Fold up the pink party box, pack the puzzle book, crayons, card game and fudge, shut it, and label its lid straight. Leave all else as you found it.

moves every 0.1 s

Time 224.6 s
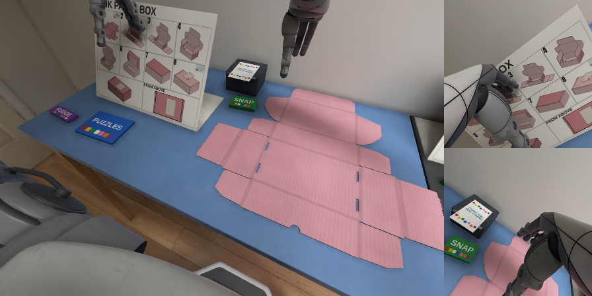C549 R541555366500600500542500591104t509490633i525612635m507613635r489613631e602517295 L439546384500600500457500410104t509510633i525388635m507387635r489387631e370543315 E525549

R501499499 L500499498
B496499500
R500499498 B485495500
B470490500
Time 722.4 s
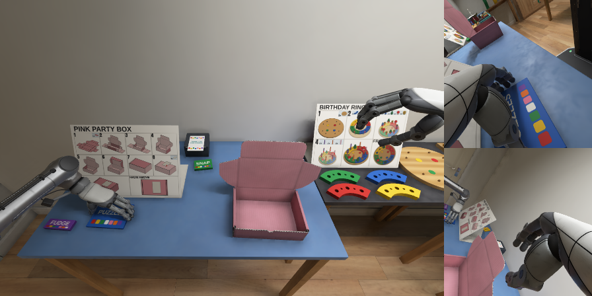C541 R589568339462588527428453550048t513519634i525583635m507583635r489584631e650526232 L396670344503599488400504507104t506532622i525373626m507373631r489378627e363603271 E500541

L498502499
Lm499514504
L498502498
hold
L498502499m499513503
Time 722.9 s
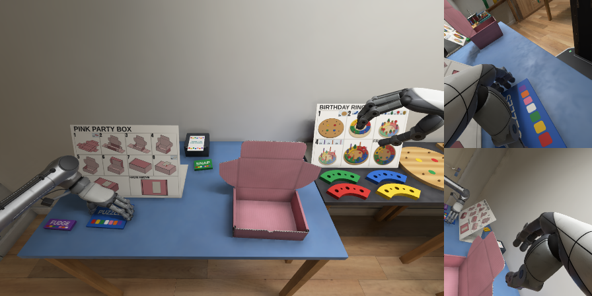C541 R589568339462588527428453550048t513519634i525583635m507583635r489584631e651526232 L396669344503599488400503507104t506531623i525373626m507377632r489378627e363603271 E500541

L497502499
hold
L498502499
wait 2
L498501498501500504500t500499501m499505500r500495496
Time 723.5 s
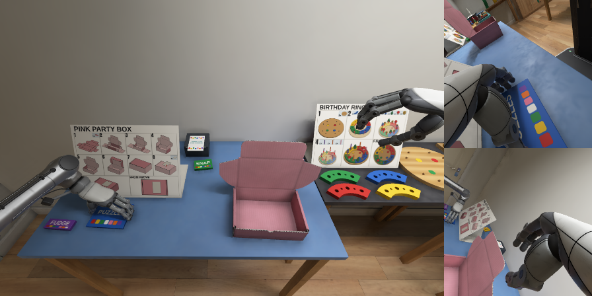C541 R589568339462588527428453550048t513519634i525583635m507583635r489584631e651526232 L396669344502599488400503507104t506531623i525373626m507378633r489378627e363603271 E500541

L498501498502500505500t500498501i500497497m499494492r500494495
L497501499502500504500m499493491r500493494
L496501499t500499500m500491490r500495496
L496500499i500499500m500494497
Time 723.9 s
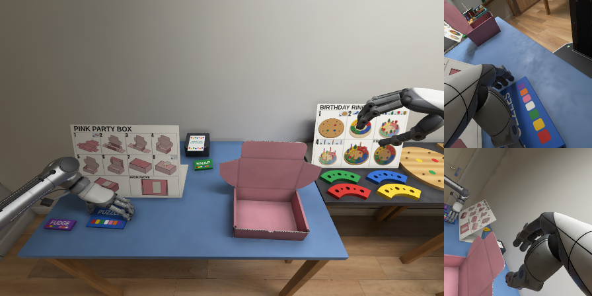C541 R589568339462588527428453550048t513519634i525583635m507583635r489584631e651526232 L395669343498599490400499507104t507527625i525370623m506370622r489370620e363602270 E500541

L496501500m500498500
L497501500t500502499
L499501499m500501501
L500501498
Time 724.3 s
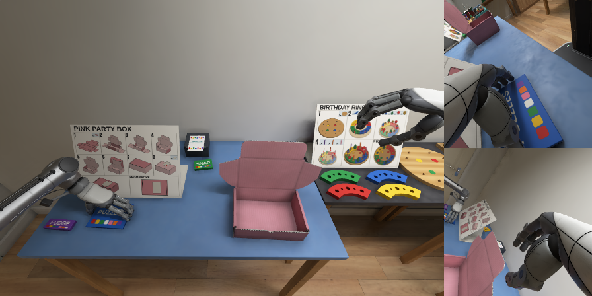C541 R589568339462588527428453550048t513519634i525583635m507583635r489584631e651526232 L394670344498599490400499507104t507527625i525370624m506369623r489370620e363602270 E500541

L500502499
hold
Lm500501501
L500500499
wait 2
L500499499t501496501i500505503m500504503r500503503
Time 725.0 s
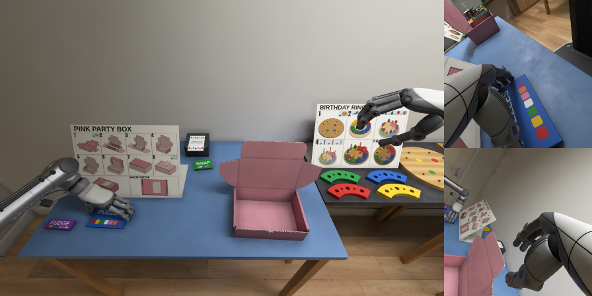C541 R589568339462588527428453550048t513519634i525583635m507583635r489584631e651526232 L394670344498600490400499507104t507527625i525370624m507369624r489370620e363602270 E500541

L501497499501500500500t501494502i500506504m500505504r500504504
Lt501494502i500506504m500506504r500505504
Lt500498501i500502501m500501500r500502501
Lt500493502i500504501m500502499r500503501
Lt499488504i499507502m500504500
Lt499486505i499508503
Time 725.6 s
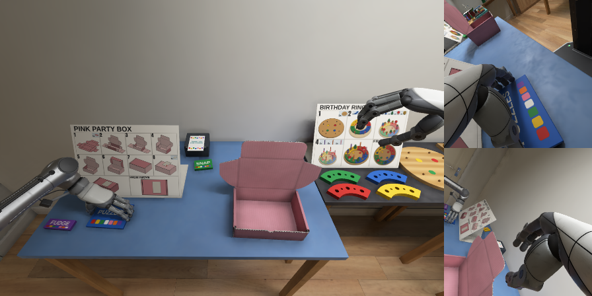C541 R589568339462588527428453550048t513519634i525583635m507583635r489584631e651526232 L394670344499600491400499507104t507523626i525373625m507371625r489372623e362602270 E500541

Lt499487505m500505502
Lt499487505
Lt499487504
Lt499486505i500507503m500504501
Lt499487505
Lt499487504
Lt499487504
Lt499487504
Lt499493503i500504502m500503501r500502501
Lt499494502m500502500
Lt499494502
Lt499493502
Lt499493503
Lt499493503
L500501499t499493503
Lt499493502r500501500
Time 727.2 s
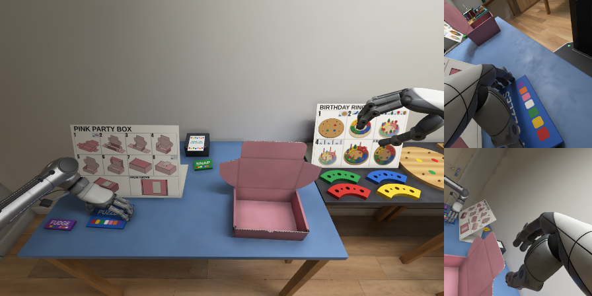C541 R589568339462588527428453550048t513519634i525583635m507583635r489584631e651526232 L394670344499600491400499507104t507524626i525373626m507372625r489372623e362602270 E500541

L500502499t499493502
L499503499t499493502
L500503499t499493503i499504502m500503501r500501500
Lt499493503i499505502
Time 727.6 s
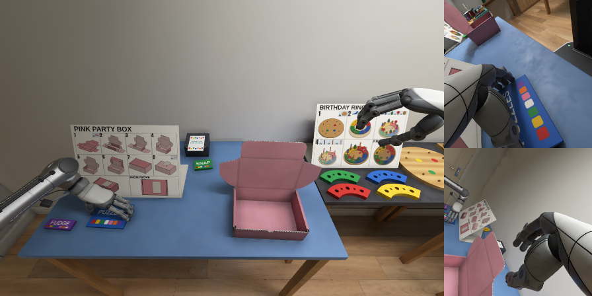C541 R589568339462588527428453550048t513519634i525583635m507583635r489584631e651526232 L394670344499600491400499507104t507524626i525372625m507371625r489372622e362602270 E500541

L500504499t499493503r500501500
Lt499492503
L500504499t499492503i500504502r500499500
L500504499500500501500t499492503
L500504498t499492503r500501501
L500505498t499492503m499503502r500503501
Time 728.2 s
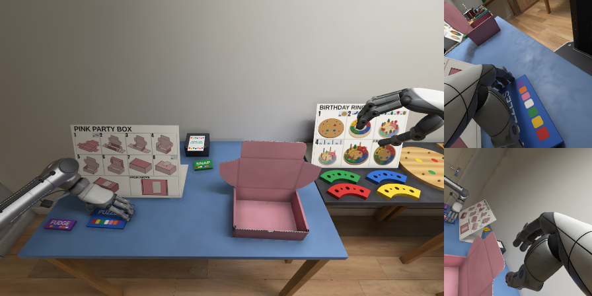C541 R589568339462588527428453550048t513519634i525583635m507583635r489584631e651526233 L394670344499600492400499507104t507524626i525372625m507371624r489372622e363603270 E500541

Lt499492503
Lt500492503
Lt500492503r500501500
Lt500493503i499504502
Lt500491503i499505502
Lt499488504i499507503m499505502
Lt499487505
Lt499488504
Lt499487505
L500504499t499487505
Lt499487505
L500503499t499487505
L499503499t499487505
L499502499t499487505
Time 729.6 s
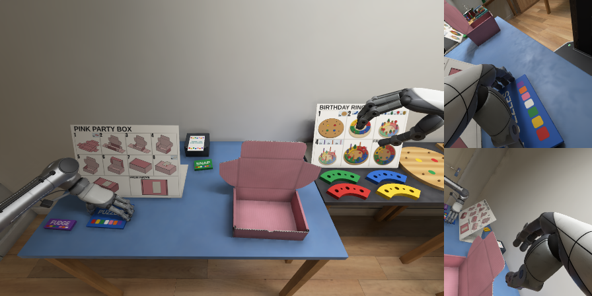C541 R589568339462588527428453550048t513519634i525583635m507583635r489584631e651526233 L394670344499600492400499507104t507524627i525372625m507371625r489372622e363603270 E500541

L500501499t499487504
L500500499t499488504
L500499499t499488504m499505502
L500497499t499488504
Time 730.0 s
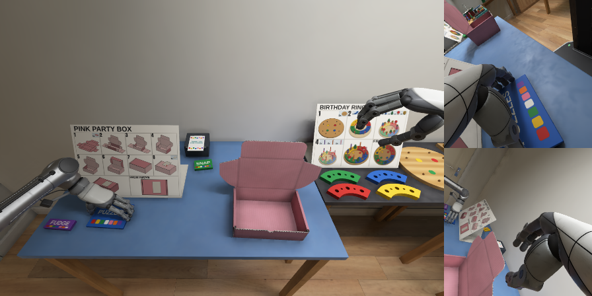C541 R589568339462588527428453550048t513519634i525583635m507583635r489584631e651526232 L394670344498600491400499507104t507523627i525372625m507372625r489372622e363602270 E500541

L500496499t499488504r500502501
L500496499t499488504
L500497499t499490503i500505502r500501500
Lt499491503i500504502
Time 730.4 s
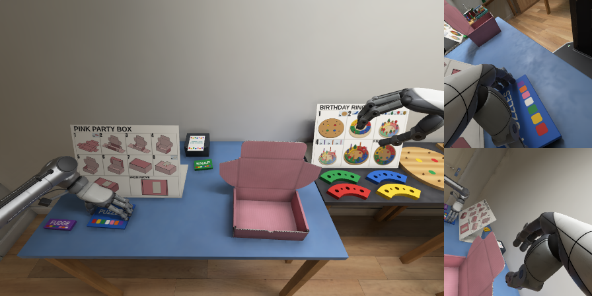C541 R589568339462588528428453550048t513519634i525583635m507583635r489584631e651526232 L394668344498600491400499507104t508517629i524377627m506373626r489373622e362602269 E500541

Lt499493502i500503501
Lt499492502i500504502m500504502r500499500
Lt499492502
Lt499495501i500502501
Lt500499500i500501500m500502500r500501500
Lt500501500i500499499m500500499
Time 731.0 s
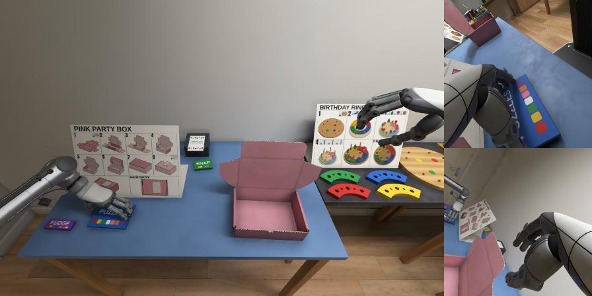C541 R589568339462588527428453550048t513519634i525583635m507583635r489584631e651526232 L394668344499600491400499507104t508516629i525378628m506372626r489373622e362602269 E500541

Lt500502500r500500499
Lt500502500i500498499m500499499r500498499
Lt500502500i500498499m500498499r500497498
Lt499504499i500496497m500496497r500496497
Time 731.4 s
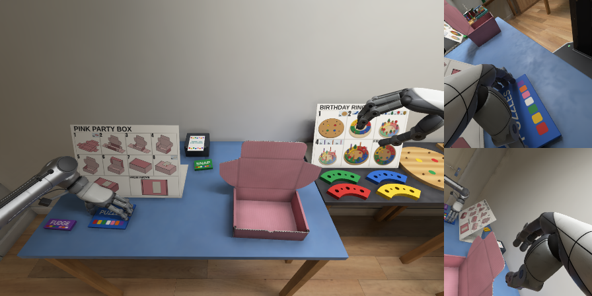C541 R589568339462588527428453550048t513519634i525583635m507583635r489584631e651526232 L394669344498600491400499507104t508519629i525376627m506372624r489372621e362602269 E500541

Lt499507497i500491493m500492494r500493494
Lt499510493i500489491m500492493r500493495
Lt499509493i500493495m500496497r500496497
Li500497499m500500501r500499500
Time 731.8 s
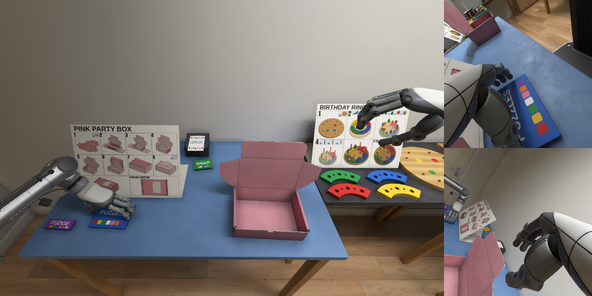C541 R589568339462588527428453550048t513519634i525583635m507583635r489584631e651526232 L394669344498600491400499507104t507522626i525366618m506363618r489364615e362602269 E500541

Lt499510494
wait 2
Lt500501498
hold
L500499498
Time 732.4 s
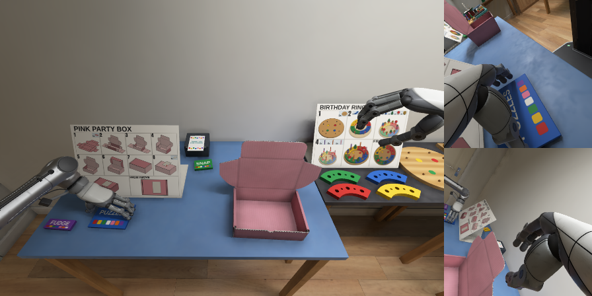C541 R589568339462588527428453550048t513519634i525583635m507583635r489584631e651526232 L394669344498600491400499507104t506533619i525365619m506364620r489364616e362602269 E500541

L502499497
L503500496501500499500
L504500494
L504500491
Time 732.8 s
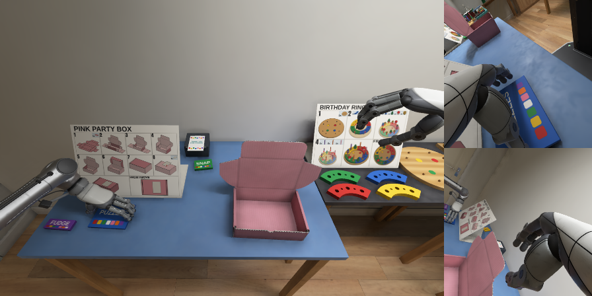C541 R589568339462588527428453550048t513519634i525583635m507583635r489584631e651526232 L396669342499600492400499507104t506533619i525365619m506364620r489364616e362602268 E500541

L502500489
L500500488
L500501490
L499502492
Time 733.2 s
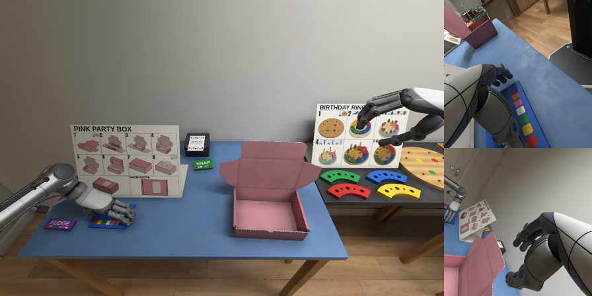C541 R589568339462588527428453550048t513519634i525583635m507583635r489584631e651526232 L396669338499600492400499507104t506533619i525365619m506364620r489364616e360602264 E500541

L500500495
hold
hold
hold
L500500499t500498504i500504503m500505503r500504503
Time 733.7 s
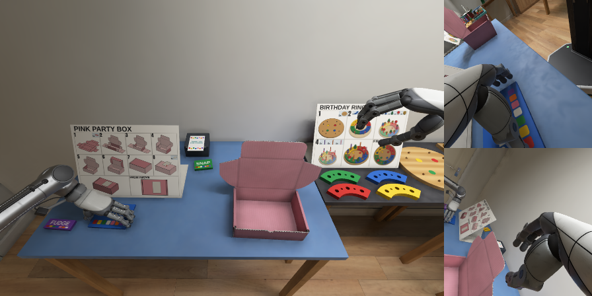C541 R589568339462588527428453550048t513519634i525583635m507583635r489584631e651526232 L396670337499600492400499507104t506533619i525365619m506365620r489365616e360602263 E500541

L499500500t500495506i500506505m500506505r500505504
Lm500506504r500505504
L500500499t501495503i500505504m500505504r500505504
Li500505504m500505504r500505504
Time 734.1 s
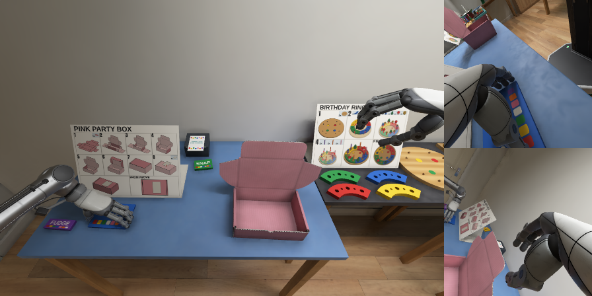C541 R589568339462588527428453550048t513519634i525583635m507583635r489584631e651526232 L396670337499600492400499507104t507527625i525372625m506372626r489371621e360602263 E500541

Li500505504m500505504r500505504
Lm500499499r500505504
Lt499500500i500502500m500501500r500505504
Lt499497502i500502500m500502500r500502501
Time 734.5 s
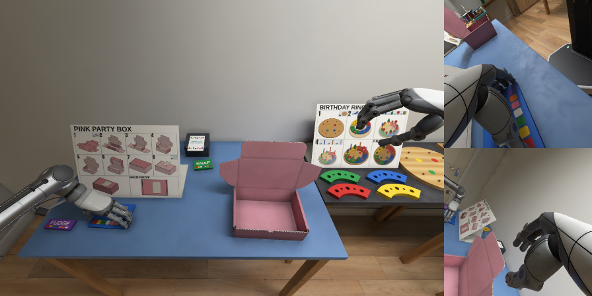C541 R589568339462588527428453550048t513519634i525583635m507583635r489584631e651526232 L396670337499600492400500507104t507527626i525374627m506373627r489375625e360602263 E500541

Lt499497501r500503501
Lt499495502i500503501m500503501
Lt499495502r500502501
Lt499495503i500504502m500504502
Lt499495503
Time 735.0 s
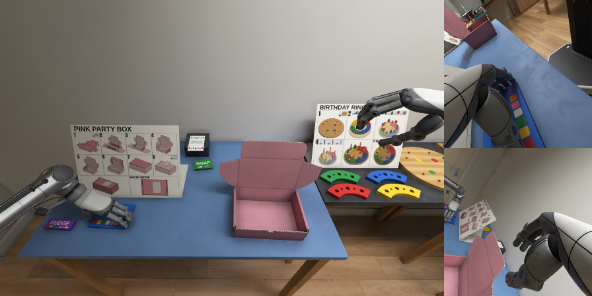C541 R589568339462588527428453550048t513519634i525583635m507583635r489584631e651526232 L396670337499600492400499507104t507526626i525375627m506374628r489375625e360602263 E500541

Lt499495502
hold
hold
Lt500496502i500502501m500502501
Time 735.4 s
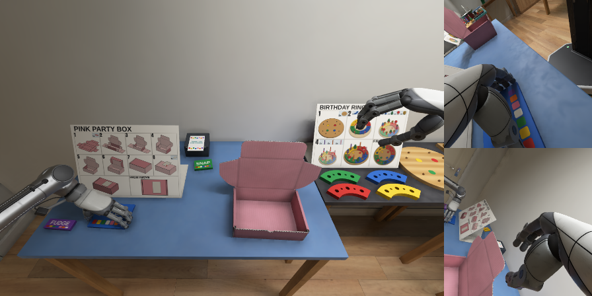C541 R589568339462588527428453550048t513519634i525583635m507583635r489584631e651526232 L396670337499600492400500507104t507526626i525376627m506375628r489375625e360602263 E500541

L499500499499500499500t500497502i500501501
L501500496t500498501
L504500493t500499500
L505500491500501499500t500499500i500501500
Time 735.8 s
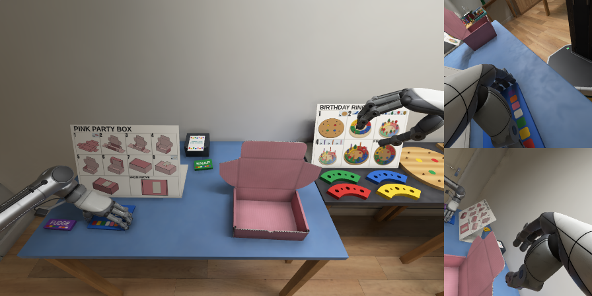C541 R589568339462588527428453550048t513519634i525583635m507583635r489584631e651526232 L397669335500600491400500507104t507527625i525376628m506375628r489376625e359602262 E500541

L505500490t500499500m500501500
L506500490
L506500489
L507500488t500501500m500501500
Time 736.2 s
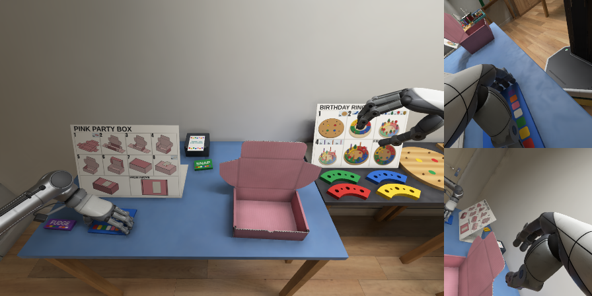C541 R589568339462588527428453550048t513519634i525583635m507583635r489584631e651526232 L400670331500600492400501508104t507527625i525375627m506375628r489376625e358602259 E500541

L507500487500501500500
L508499485
L509499484t500499501r500502501
L509500484t500497501i500501501
